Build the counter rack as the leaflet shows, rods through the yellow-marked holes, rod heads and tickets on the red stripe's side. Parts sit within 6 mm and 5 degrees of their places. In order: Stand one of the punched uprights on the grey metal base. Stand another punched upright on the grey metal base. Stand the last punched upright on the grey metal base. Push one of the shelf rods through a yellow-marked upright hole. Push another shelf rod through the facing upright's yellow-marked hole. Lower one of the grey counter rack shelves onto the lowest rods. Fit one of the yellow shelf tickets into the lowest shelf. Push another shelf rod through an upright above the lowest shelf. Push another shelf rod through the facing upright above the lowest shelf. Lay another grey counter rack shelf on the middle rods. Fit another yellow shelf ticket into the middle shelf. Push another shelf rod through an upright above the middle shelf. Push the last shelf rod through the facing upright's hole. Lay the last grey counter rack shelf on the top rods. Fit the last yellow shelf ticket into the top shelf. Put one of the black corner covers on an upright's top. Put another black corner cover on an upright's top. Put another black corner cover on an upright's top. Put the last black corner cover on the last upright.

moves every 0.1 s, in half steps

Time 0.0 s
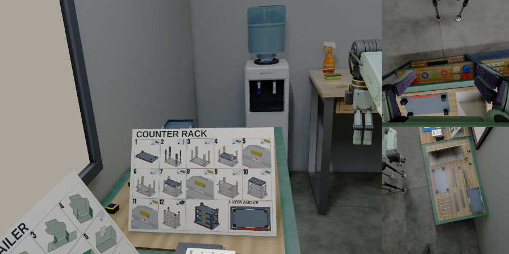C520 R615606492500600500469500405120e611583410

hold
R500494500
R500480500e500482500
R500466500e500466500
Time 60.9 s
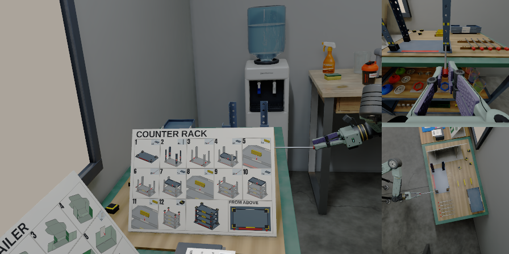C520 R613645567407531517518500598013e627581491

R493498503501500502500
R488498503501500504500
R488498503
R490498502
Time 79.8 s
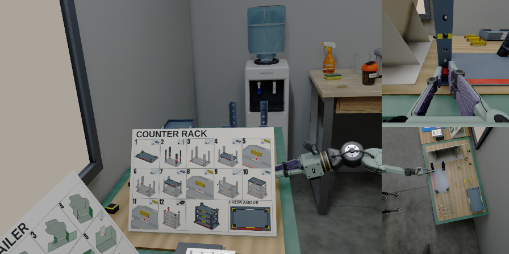C520 R559645514406530519519500598013e696633460

hold
R499500498500500500514
R499500498500500500509
hold
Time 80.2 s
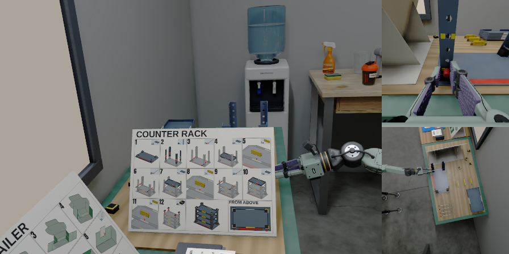C520 R559645514406530519519500598021e696633460

hold
hold
R515492500501500497500
R538480498501498493500
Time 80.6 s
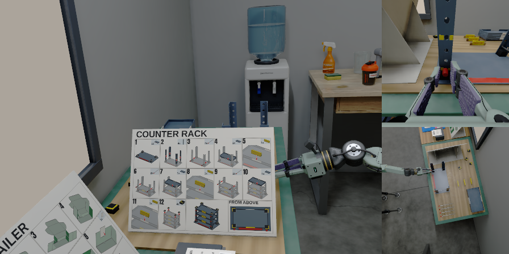C520 R562644514407531518519499598022e697632459

R549456500508492482500
R550432512515488468505e498408479
R535414529519486460500e468382496
R513402544520482459500e442378517
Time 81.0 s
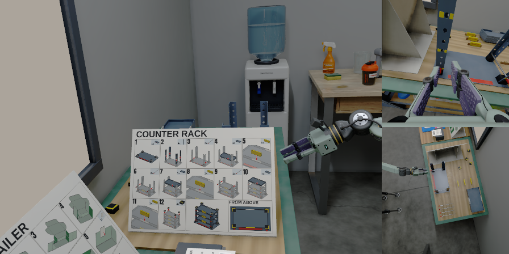C520 R570631516413547515510487599026e697616456

R488400556522482463500e420388543
R468400565522482470497
R454400568520478475500
R448402570516476474500
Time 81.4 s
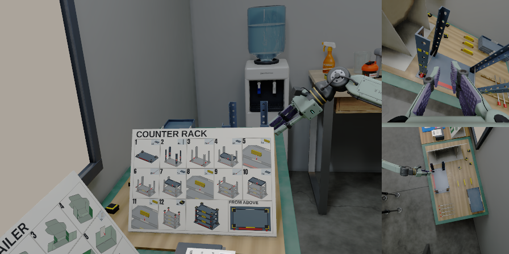C520 R564609529424564512491471595024e679595468

R447408571512472476500
R445418567508470477500
R451434556506474483500
R466456538504480488500
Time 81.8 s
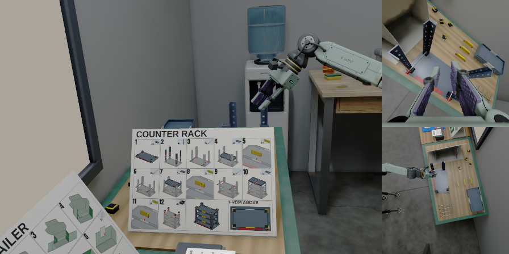C520 R553591544435576504467467588024e662578494

R481478516502488495500
R491490506
hold
R500500500498500501500
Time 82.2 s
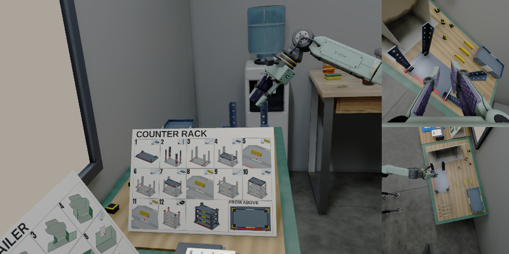C520 R551588546437578501461467586024e659576501

R500502500
hold
hold
B501500500
B505499500
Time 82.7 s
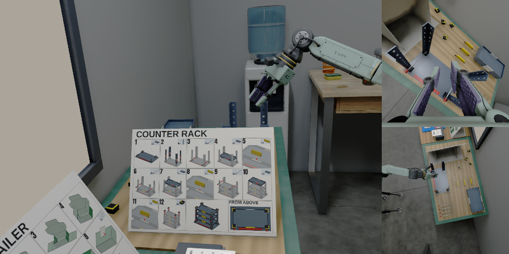C520 R550588546437578501461468586024e659576501

B514496500
B524494500
B533491500
B541489500
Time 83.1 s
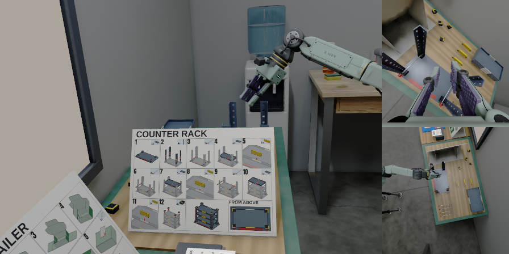C520 R542588551437578501461468586024e650576505

B548488500
B555486500
B559485500
B562484501
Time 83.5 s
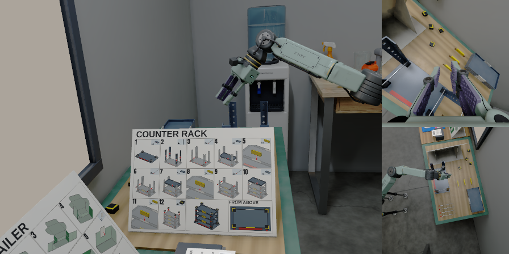C520 R520588561437578501461468586024e629576516

B565483501
B566483500
B565483500
B563483500
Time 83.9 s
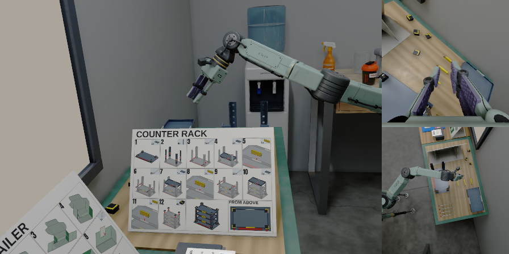C520 R493588573437578501461468586024e602576528

B560484500
B555486500
B549488500
B542489500
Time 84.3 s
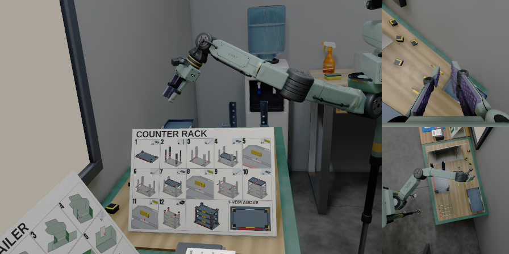C520 R470589584437578500461468586024e579576539

B535491500
B527493500
B517496500
B508498500
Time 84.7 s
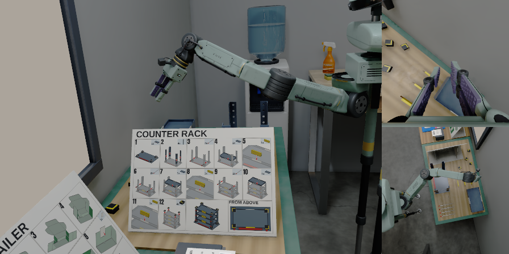C520 R459589590437578500461468586024e568576545

hold
hold
hold
hold
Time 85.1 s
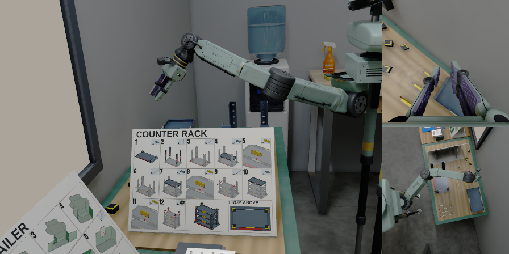C520 R459588590437578500461468586024e567576545

R543510504498514484500
R587520508495528465500
R611524509494534457500
R616528510491536452500
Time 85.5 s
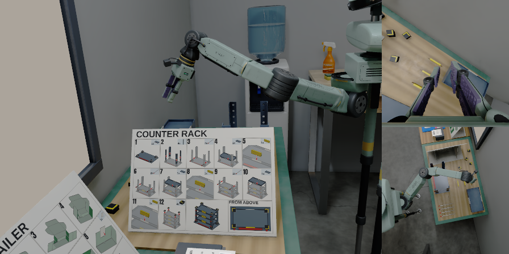C520 R471591591451587506468476592024e570575541

R613534513493530449500
R609538519496518448500
R595548528497496445500
R582560538498476441500e479504539
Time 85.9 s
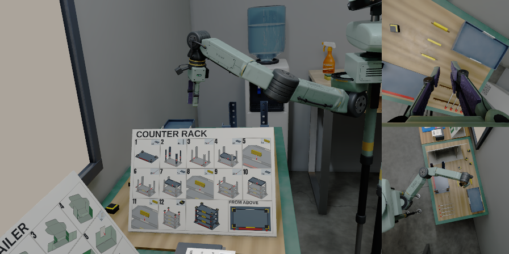C520 R495598594486599509478488597024e569577541

R570568545497460439500e479496545
R564568547495450439500e477510544
R561568549494448442500e478520537
R553568552495448444500e478528532
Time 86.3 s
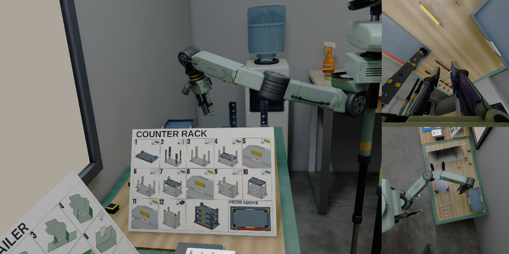C520 R510613604527596509448507585024e564578550

R531560556494448457500
R502550559489450478500
R466536565484454504500
R433524570480460525500
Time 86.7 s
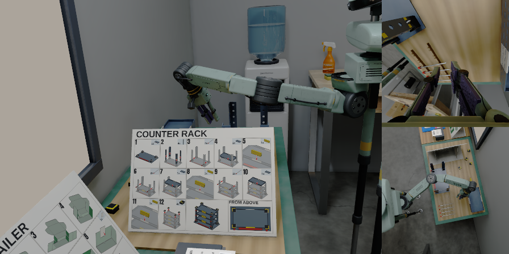C520 R512626619542589517421526556024e560583558

R414514571474462538500
R406512572472462543500
R416508564476468542500e494490582
R430508552480474536500
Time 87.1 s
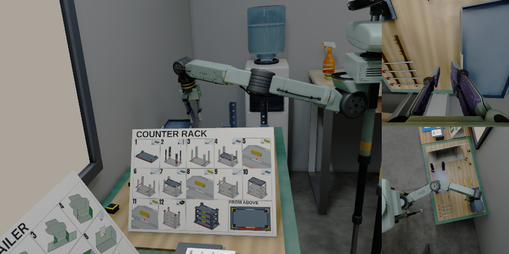C520 R493629634513599506405510528024e558580577

R453504534486482525500
R474500517493490514500
R487500505
R494500502500500504500
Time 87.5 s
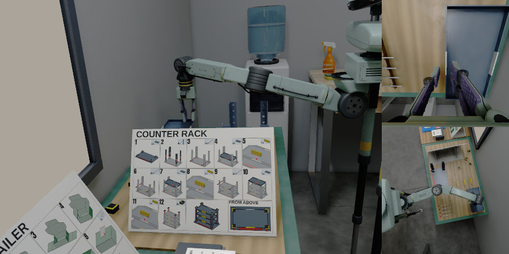C520 R487629638501600500402501519024e558580585

hold
hold
hold
hold
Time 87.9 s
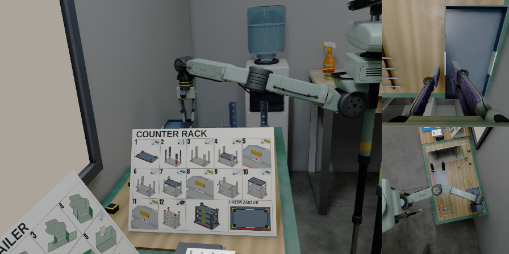C520 R486629638500600500402500519024e558579584

Re503492503
Re506480509
Re511470511
Re512470513
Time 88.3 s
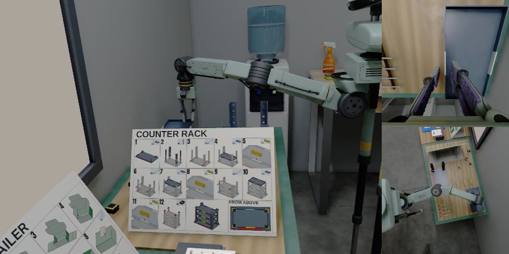C520 R486629638500600500402500519024e559575586

Re512472514
Re513472516
Re513474516
Re512476519
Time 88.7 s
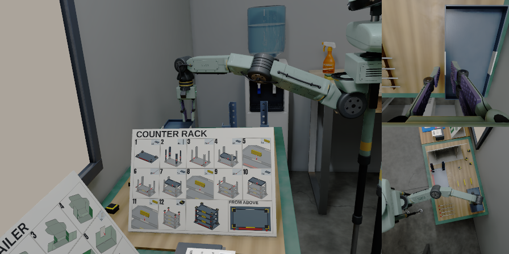C520 R487629638500600500402500519024e562570589

Re513478521
Re513478523
hold
hold
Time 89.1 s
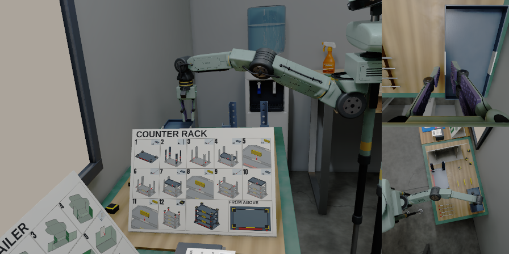C520 R487629639500600500402500519024e565566593

hold
R499518498500500500488
R501536497e490512487
R501544497e486518482
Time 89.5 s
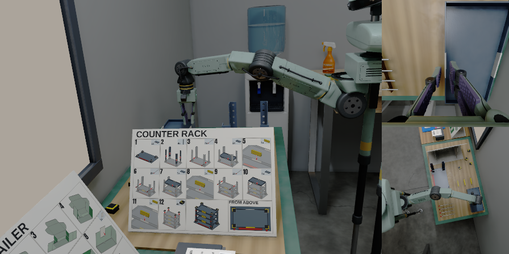C520 R487634638500600500402500519015e564567592

R499540498e489520483
R500532500e490518487
R502524499e491514488
R502516499e492510490
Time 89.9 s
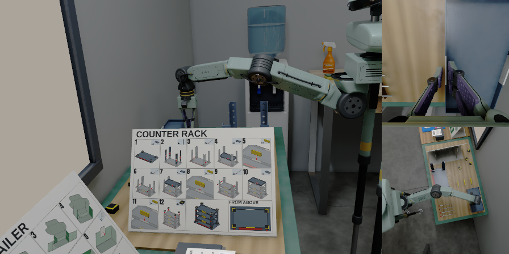C520 R487641638500600500402500519012e562571588

R500510500e495508493
hold
hold
R500498500500500500488
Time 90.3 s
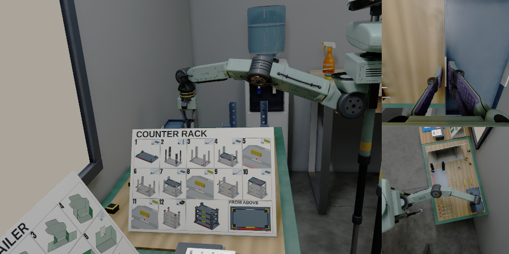C520 R487642638500600500402500519012e561572587

hold
hold
hold
hold
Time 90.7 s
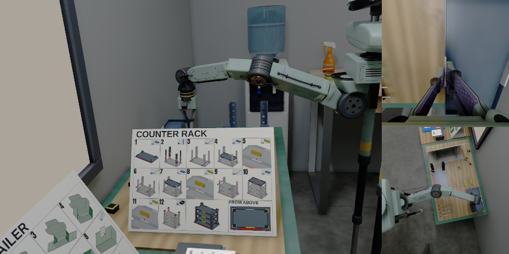C520 R487642638500600500402500519003e561572587

hold
hold
hold
R502474499e500498494
R505448496e500494485
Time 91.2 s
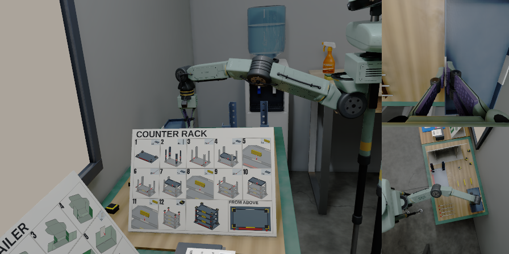C520 R487640638500600500402500519003e561572587

R515430479501502502500e506480457
R527424461500502506500e513468426
R542420442500500511500e522464394
R552420432500500511500e528472383
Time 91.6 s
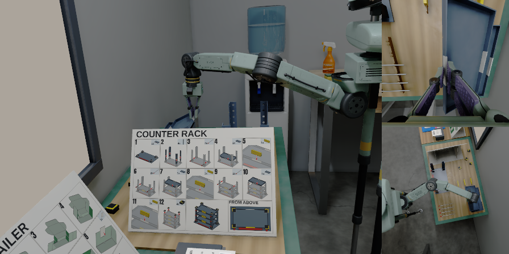C520 R494622628495600499402495520006e564566572

R557420423500502511500e531486380
R559420420500502511500e532502386
R560420420501502508500e531514395
R562424417501502508500e532522403
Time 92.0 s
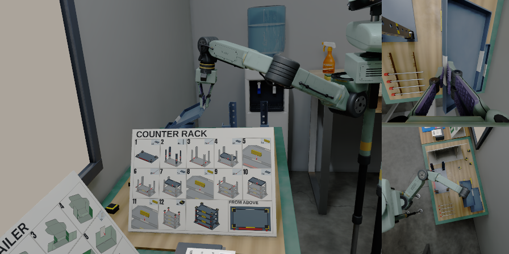C520 R507605611487599500403487521006e572565547

R563432415500500506500e540516411
R566440411501498504500
R568448406502498499500
R570456407503500497500
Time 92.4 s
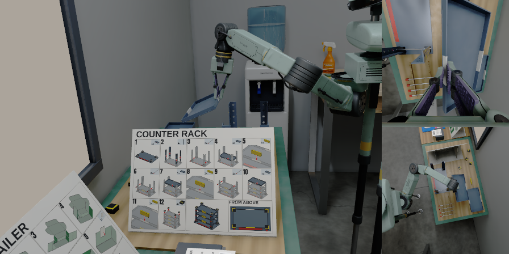C520 R522592591484599501403484520006e583566528

R572462406503498497500
R572468404504498499500
R575482403504498499500e588510430
R577496407504500499500
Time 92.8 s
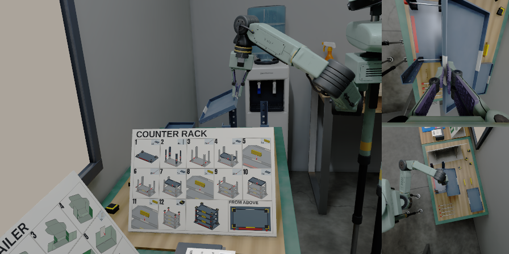C520 R538587571484599504403484518006e601567512

R579508408504500499500
R579514406504500499500e614522441
R572516415504500499500e609520454
R561514432502500499500e595516468
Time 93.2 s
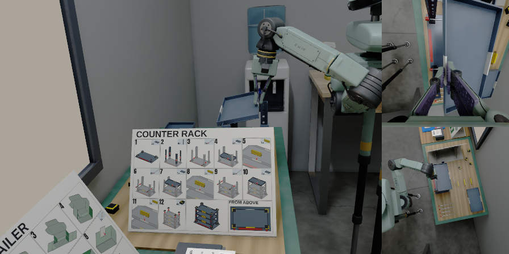C520 R554590552484598506403483518005e624572500

R539510457502502499500e569502485
R520506475e543492495
Re522492500
R500502496500494500500
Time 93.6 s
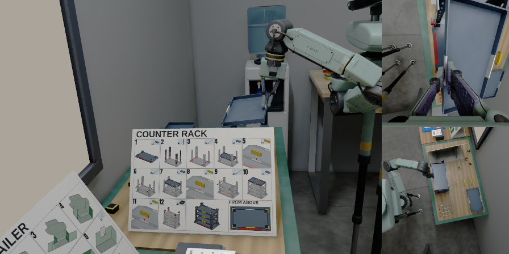C520 R558591548484598508404483521005e634573498

R499500496
hold
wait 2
R499500498498498501500
R499500498498500501500
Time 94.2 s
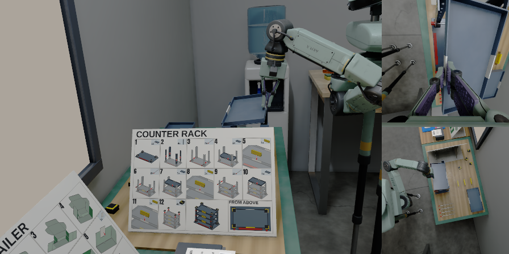C520 R559591547484598507404483521005e635573498

R499500498500500500500
R499500498499500503500
R498502501499500503500
R500502500498500501500
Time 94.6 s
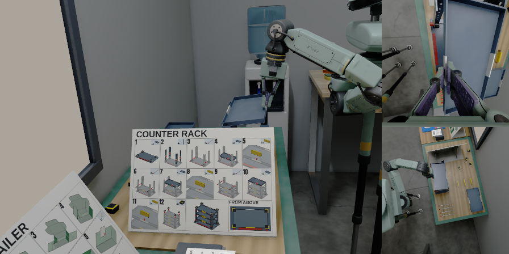C520 R559591547483598507405482524004e635573497

R500500500497500503500
R500500500496500506500
R500500500495498509500
R501500502495498509500
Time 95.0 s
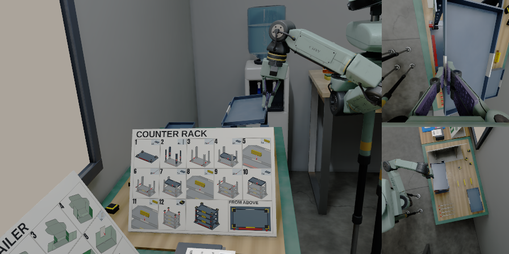C520 R559592548480598504405479525004e636573497

R501498502497500508500
R501498502496500506500
hold
R501498502499500503500
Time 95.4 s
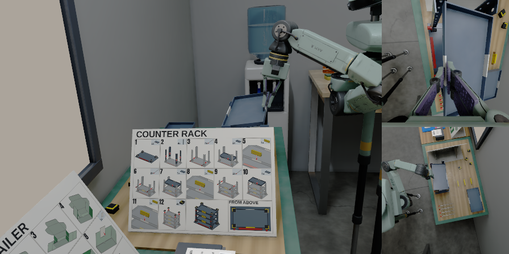C520 R559592548476597501406477525004e637573497

hold
hold
R500502500
R500500500
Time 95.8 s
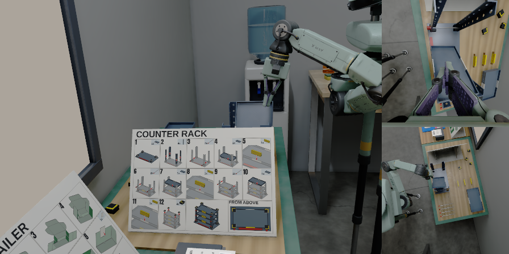C520 R559591548475597501406476525000e637573497

hold
hold
hold
hold
hold
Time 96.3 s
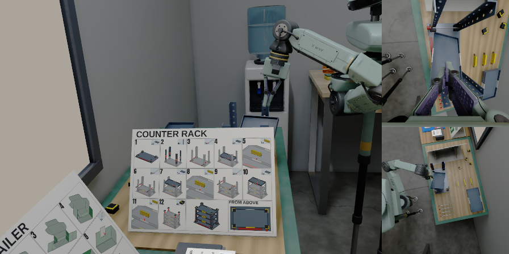C520 R559591548475597502406476525000e637573497

B497498500
B490493500
B481486500
B472478500
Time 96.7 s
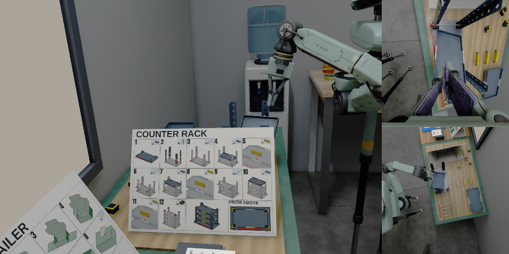C520 R565591551475597502406476525000e642573499

B465473500
B460469500
B454465499
B450462499
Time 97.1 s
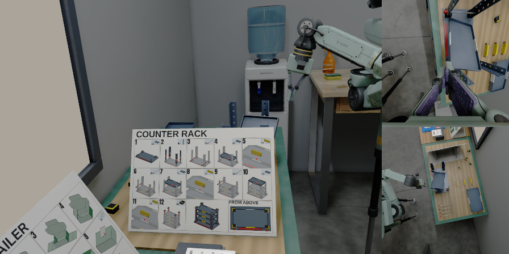C520 R583591560475597502406476526000e661573509

B447460500
B448460500
B448460500
B453464500
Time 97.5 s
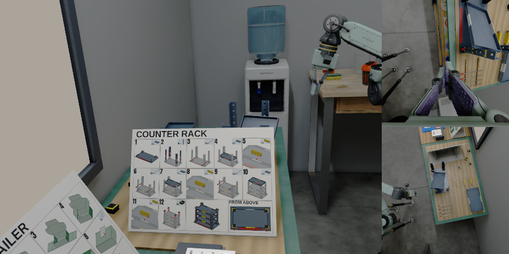C520 R612591575475597501406476526000e687573522

B456466500
B462471499
B467475499
B475481500
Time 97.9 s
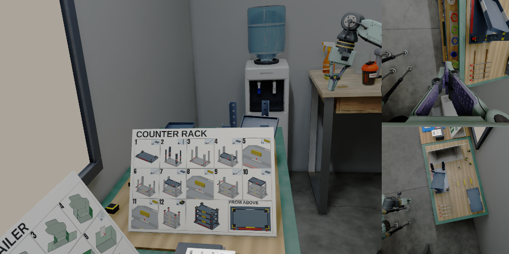C520 R630591584475597501407475526000e707573532

B484488500
B493495500
hold
hold
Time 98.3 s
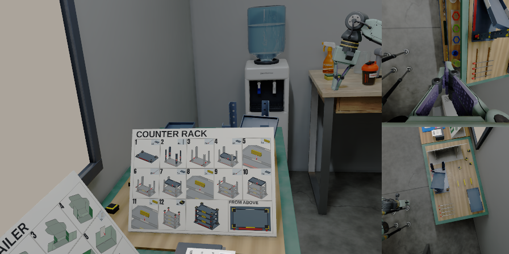C520 R633591585475597502407476526000e712573534

hold
hold
R475518471513516480540e476508499
R448536439529530460540e446518500
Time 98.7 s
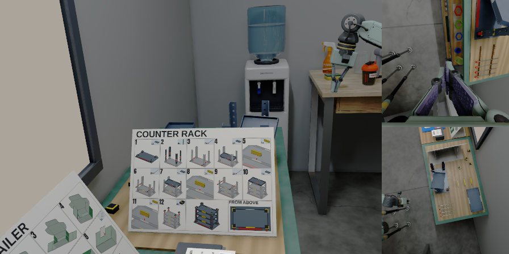C520 R630593581486598510407483532002e709574534

R435546423542532459540e438524501
R434544417551528471535e445524503
R442538414562518493500e470534495
R442534409571506510500e477566486
